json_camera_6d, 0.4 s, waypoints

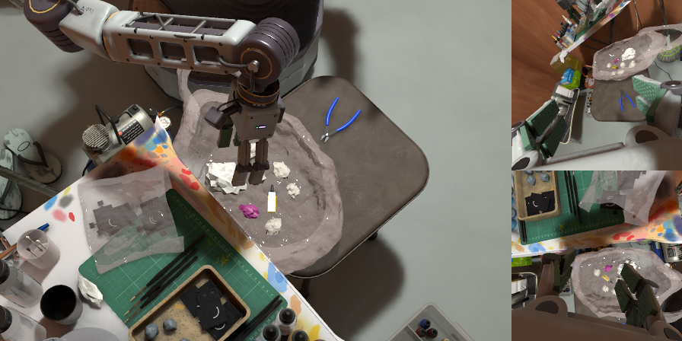R -27 -21 1024, -19 65 74, -31 -75 58, 76. L 241 -395 1190, -23 96 13, -78 -27 57, 112. Camera 1698, 1 -41 -91
{"right": {"position": [-0.027, -0.021, 1.024], "rotation": [-0.931, 0.117, -0.346, -0.311, -0.752, 0.582], "gripper": 0.076}, "left": {"position": [0.241, -0.395, 1.190], "rotation": [-0.581, -0.032, -0.813, -0.779, -0.266, 0.567], "gripper": 0.112}}

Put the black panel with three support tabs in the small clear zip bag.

{"right": {"position": [0.000, -0.039, 1.010], "rotation": [-0.938, 0.087, -0.335, -0.317, -0.603, 0.732], "gripper": 0.112}, "left": {"position": [0.240, -0.395, 1.190], "rotation": [-0.581, -0.033, -0.813, -0.779, -0.265, 0.568], "gripper": 0.112}}
